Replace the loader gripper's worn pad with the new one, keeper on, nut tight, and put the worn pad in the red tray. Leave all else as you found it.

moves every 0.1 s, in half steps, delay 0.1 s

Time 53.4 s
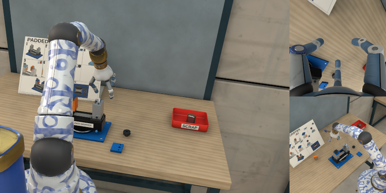C527 R456651551516594529599484497081t500452647i542524646m458525647e436564457

R372516511495506503500
R372516511496504502500
R372518511496502502500
R376518510499502502500
R387518509499502502500
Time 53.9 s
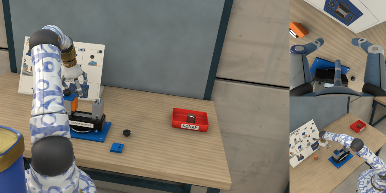C527 R421655554516596524599485493081t500452647i542524646m458525647e420573461

R404516507499502502500
R432516505499502502500
R456516502
R477514502
R493512502
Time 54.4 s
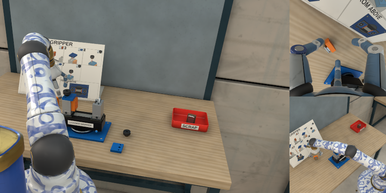C527 R402660555516596523599485492081t500452647i542524646m458525647e413582464

hold
hold
R501500498
hold
R502502501t500503500i498499500m502498500
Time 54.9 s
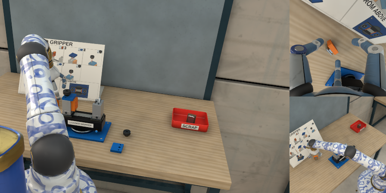C527 R401661556516596523599486492081t500452647i542524646m458525647e413582464

R505512504t500508500i493496500m507496500
R507526504499500502500t500512500i490494500m510494500
R506532502t500512500i490494500m510494500
R504528501t500513500i490494500m511494500
R500516500t500513500i490494500m511494500
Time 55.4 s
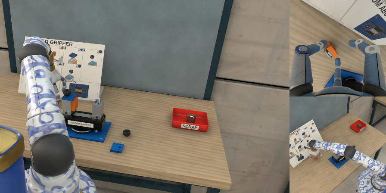C527 R402667556515596522599486492057t500464647i532518646m468519647e413585466

Rt500506500i490495500m510494500
Rt500501499i496498500m501499499
Rt500503499m502497499
Rt500510497i494496497m509493496
Rt500516495i486492494m518488493
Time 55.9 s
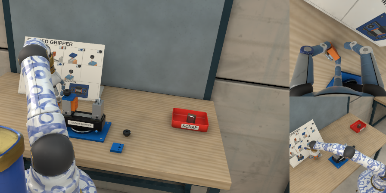C527 R402668556515596523599486492042t500471647i523514646m473517647e413585466

Rt500519493i481489491m523485489
Ri486492493m521483489
Rt500518493i493496496m517480490
R501492498t500515494i501500501m511478492
R501482498500498500500t500513495i504503503m507479494
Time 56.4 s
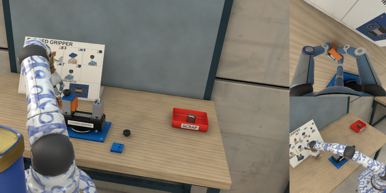C527 R402668556515596523599486492024t500475647i506503638m481521646e413585466

R503462497498488499500t500512496i506504504m505479495
R507440495494476498500t500511496i506503503m504481496
R517416486491464498500t500511496i505502502m505483496
R528400474490454499500t500510496i503502501m506485496
R544394458487440500500
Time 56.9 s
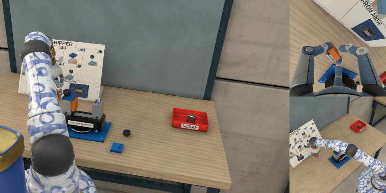C527 R405653554512597522598485513032t500473647i513507642m475517647e419575462

R555398445486428498500t500511496i500501500m510485494
R566410435486414498500t500514495i497498499m514484493
R574422426486404501500t500516494i494496497m517482491
R579436423489400504500
R583446418493398505500i497498498m516482491
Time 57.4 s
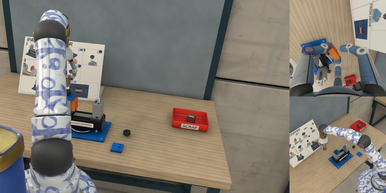C527 R420629538497599514562490578029t500473647i510506641m475517647e438556447

R587458414498402506500t500514494i501501500m514483492
R590468411498410506500t500513495i503502502m512484493
R587484414499422507500t500512496i504502502m511485494
R579500420499434507500
R562516437500450506500
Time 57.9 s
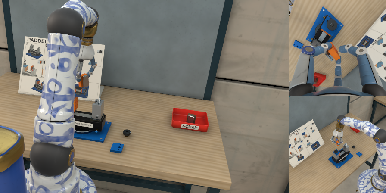C527 R442620515482598507486491599030t500473647i511506642m475517647e450546429

R544528458502462504500
R524532478500476503500t500513495i499500500m512484493
R509528492499486502500
R501520498
R500514500
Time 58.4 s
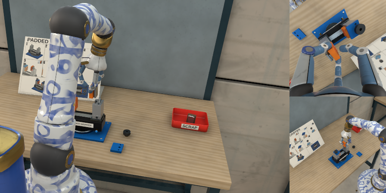C527 R450627507477597503461488591031t500473647i511507642m475517647e452545427

hold
hold
hold
R500502500
R500506500499500502500
R501510498t500512496i501500500m511484494
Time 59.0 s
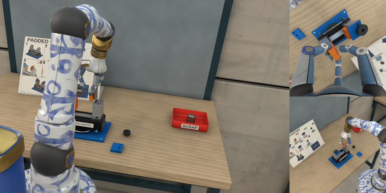C527 R450629507477597502461489592030t500473647i511507642m475517647e453546427

R501510498499500502500
R500508500
R500508500
R500508500
R500508500
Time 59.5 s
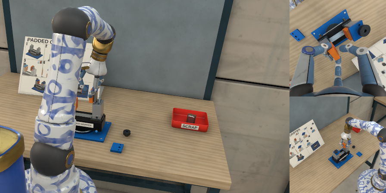C527 R450631507477597501461489592031t500473647i512507642m475517647e453546428

R500508500
R500508500
R500506500
hold
hold
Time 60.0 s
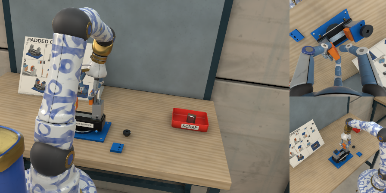C527 R450633507477597501461489592031t500473647i512507642m475517647e453546429

hold
R500508500
R500518500
R500532500
R500538500
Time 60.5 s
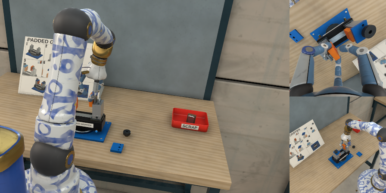C527 R450637507477597501461489592031t500473647i512507642m475517647e453547430

R500536500
R500528500
R500518500
R500510500
Rt500513495i499500500m512484494
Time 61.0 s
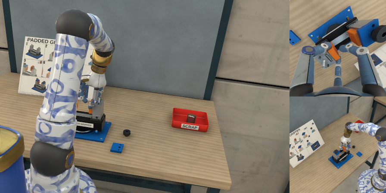C527 R450644507477597501462489592031t500473647i512507642m475516647e454548432

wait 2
R500504500t500507498m507492497
R500506500499500502500t500500501i501500500m501500500
R499504502t500499500m499500500
R499502502t500498500i503501500m498500500
R500498500t500498499i503502500m498500500
Rt500498500i503502501m497501500
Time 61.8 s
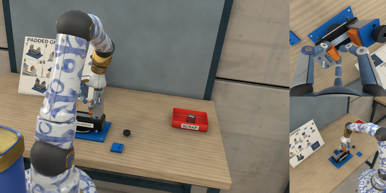C527 R450644507476597501462490592035t500471647i513507642m473518647e454548433

R502494501t500492500i512507503m492503500
R500490500t500490499i517510503m491503499
R500484500t500492499i516509503m495501499
R500478500i511506502m499499499
R501464498501498498500
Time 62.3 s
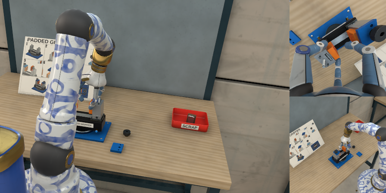C527 R450642507476597501462490592060t500461646i529517645m465521647e454547432

R504448495501496498500i503502501
R517430483501492496500t500501500
R536424470502488494500
R561450447502484491500
R581490430502480491500
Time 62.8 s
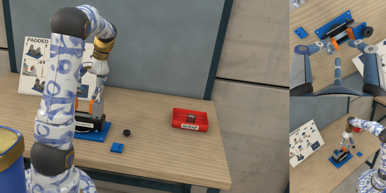C527 R455626502480598502455489588062t500461646i533519647m466520646e452544421

R585530428502476489500
R580560434502474486500
R569584444500472484500
R560598451500470484500
R547608461500472487500
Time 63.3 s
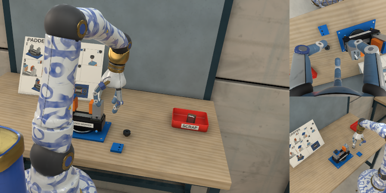C527 R476639485490599501435493575062t500461646i533519647m466520646e453543416

R534612469500476487500
R523604480501480490500
R513590488501484490500
R507568495501490493500
R501550498501494496500
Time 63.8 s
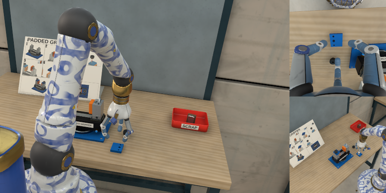C527 R483665478498600500421499561062t500461646i533519647m466519646e459546426

R500530500500496497500
R500516500
R500506500
hold
hold
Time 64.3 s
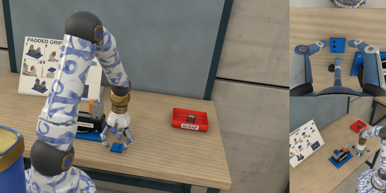C527 R484671478500600500420500559062t500461646i533519647m466519646e460547429

R501510498500502500500
R503518497
R501520498500502500500
R498518499
hold
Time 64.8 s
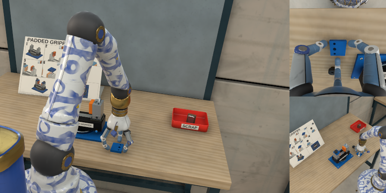C527 R484675478500600500420500560062t500461646i533519647m466519646e462549431

hold
hold
Rt500505500i496498500m505498500
Rt500510500i492495500m509495500
Rt500503500i496498500m504498500
Rt500506498i491495498m508495498
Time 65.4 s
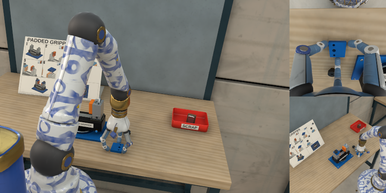C527 R483675478500600500420500560052t500467647i530517646m470517646e462549431

R503504500t500505498i491495498m508496498
Rt500507498i491495498m508496498
R501498498
R500490500i492494499m505496499
R500470500i493494498
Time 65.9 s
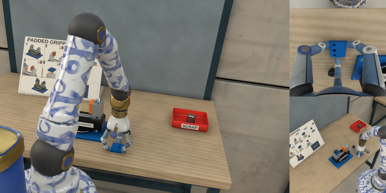C527 R484675478500600500420500560048t500468646i528517646m473516646e462548431

R499444502
R495414503
R489388509
R482376518
R471374531
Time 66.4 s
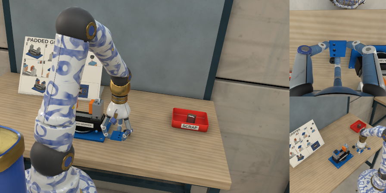C527 R482654479500600500420500561048t500468646i528517646m473515646e454543417

R456384549i494493498
R438400566499498502500
R429428576
R425462581
R432490573
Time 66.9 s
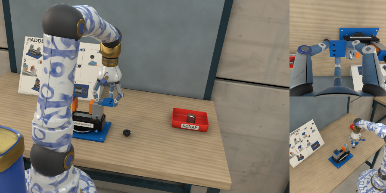C527 R468628495500600500420501560048t500467646i529516646m473515646e451543420

R445508558
R466516537
R486514517
R497510503
hold
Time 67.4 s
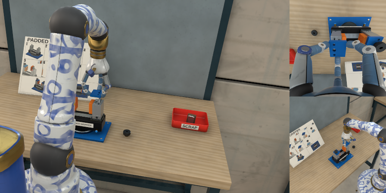C527 R458631506500600499420501560048t500467646i529516647m473515646e452546428

Ri493493497
hold
hold
R500500500
R500502500500498500500
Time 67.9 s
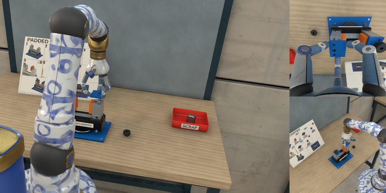C527 R458631506500600500420500560048t500467646i529516646m473515646e452546428

R502504501
R502506501
R502506501
R500508500t500506499i494492497m504496498
R500510500
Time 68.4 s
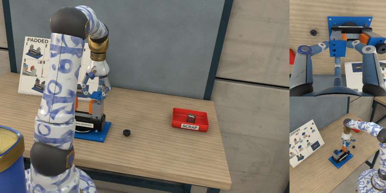C527 R458633506500600499419500559048t500467646i529516646m473515646e452546428

R500510500
R501510498
R501510498
R500510500
R500510500
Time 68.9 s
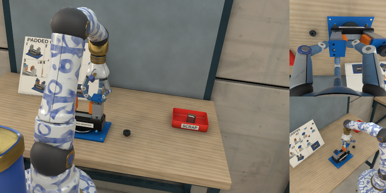C527 R459636506500600499419500559049t500466647i529515646m473514646e452546429

R500512500i494494498m503497499
R500510500
R500510500
R500510500
R500508500
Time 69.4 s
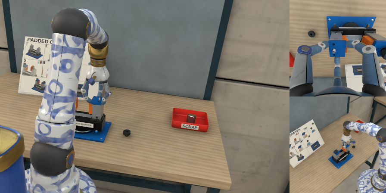C527 R459639506500600499419500559049t500466647i529515646m473514646e452547430

hold
R500500500
hold
hold
Rm502497499
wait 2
R501500498i494495498
Rt500503499i497497499m501499500
R500498500t500499500i500499500m501500500
Ri501500500m499500500
R500496500t500498500i502500500m499501500
R501494498t500498500i502501500m498501500
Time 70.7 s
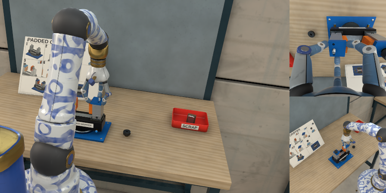C527 R459639506500600499419500559052t500464647i530516646m471515646e452547430

R501490498t500497500i503501500m497502500
R500486500
R500480500i502501500m497502500
R506468500500496500500i501502500m498502500
R518458497500492500500m498502500
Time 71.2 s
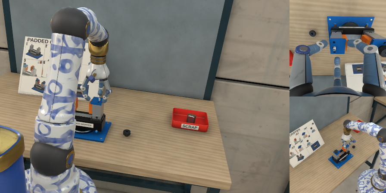C527 R459634506500600500419500558059t500462647i533517646m468517646e452546428

R548458493500486500500m499502500
R577468493500478500500i500501500
R599496492500468500500
R604528489498460499500
R592564492500452497500
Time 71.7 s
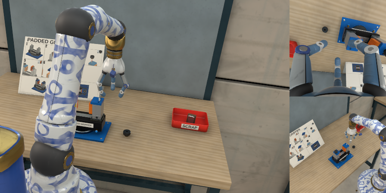C527 R479630504499600500407500537060t500462647i533519646m467519646e457546428

R569594493501448498500
R545610497501448498500
R528612498501450498500
R516600500501460498500
R507586501501470498500
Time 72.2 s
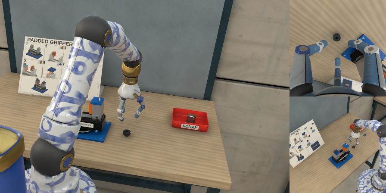C527 R492657503499600500400499493060t500462647i533519646m467519646e467552437

R500566500501478498500
R498548499501486498500
R500528500501494498500
R500516500
R500506500500500500500
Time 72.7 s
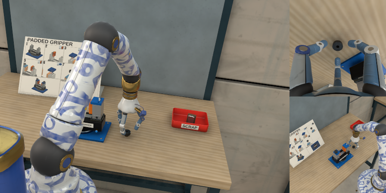C527 R492669503500600500402500481060t500462647i533519646m467519646e470556441

hold
hold
R500510500t500506500i495497500m504498500
R500522500t500512500i490495500m509495500
R500526500t500513500i490494500m510495500
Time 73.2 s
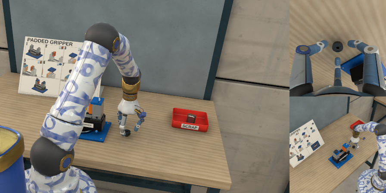C527 R492671503500600500402500481052t500467647i529517647m470517646e471557442

R500522500t500513500i490494500m510495500
Rt500511500i490494500m510494500
Rt500506500i494497500m509495500
R501500498t500504500i495497500m504497500
Rt500504498i496498498m503498498
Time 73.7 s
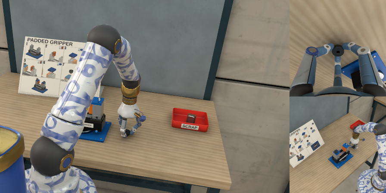C527 R492674503500600500402500481027t500480648i519511647m480511647e472558444

Rt500507497i492495496m507496496
Rt500510495i488493494m511494494
R500498500i489493494
R500492500
R499482502500498500500
R499460502500492500500
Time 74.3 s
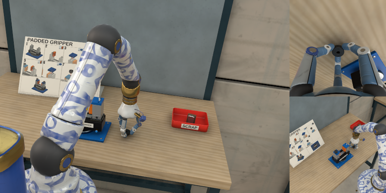C527 R492673502500600500402500481025t500482646i518511646m481512646e471557443

R498436499500484500500
R494410498500476500500
R486390501500466500500
R475378502498456499500
R462376502498450499500
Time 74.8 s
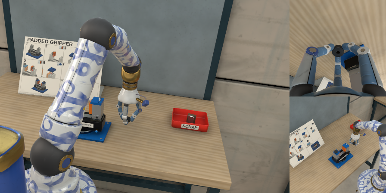C527 R490651503500600501408500460025t500482646i518511646m480511646e466550432

R439388503497446500500
R421404506499446502500
R408438508499452502500
R406470509499460502500
R423498507497470500500
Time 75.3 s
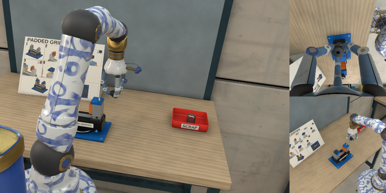C527 R471627505500600501436501423025t500482646i518511646m480511646e458546425

R445514506500478500500
R473516503500488500500
R490512502
hold
R500502500
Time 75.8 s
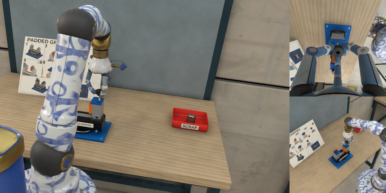C527 R461630506501600500447500415025t500482646i518511646m480511646e457546427

R501500498502500501500
hold
hold
hold
R502502501
R503504503t500508497i490495496m512494495
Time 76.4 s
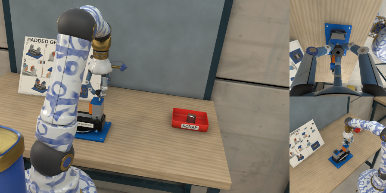C527 R461630506500600500447500415025t500482646i518511646m480511646e457546426

R503506503
R502506501
R502508501
R502508501
R500508500
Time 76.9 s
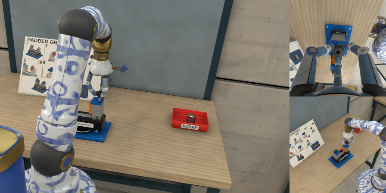C527 R462632506500600500447500415026t500482647i518511646m481512646e457546427

R500510500
R500510500
R500508500
R500504500
Ri490493495
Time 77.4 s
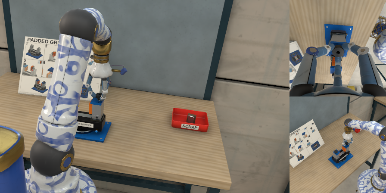C527 R461634506500600500447500415026t500482647i518511646m481512646e458546428

hold
hold
R503502500500526500500t500511495i485492493m516491492
R503502500500556500500t500512494i484491492m517490491
R502502501500582500500
R500502500502598501500
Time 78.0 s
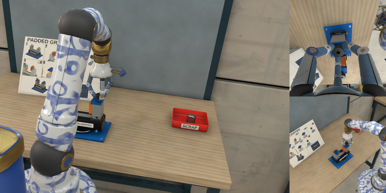C527 R462634506500600500420500439025t500482646i518510646m481512646e457546428

R500502500502604501500
R502502501500604503500
R502502501500606503500
R500502503500606500500
R500500503500606500500t500511495i483493491m515488491
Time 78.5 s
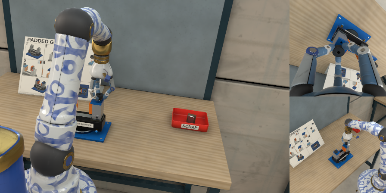C527 R461634506500600500405500531025t500482646i519510646m482512646e454546428

R502500504502606501500
R502502504502606501500
R502500504502606501500i481494492m514489492
R503500505502606501500
R505500504502606501500
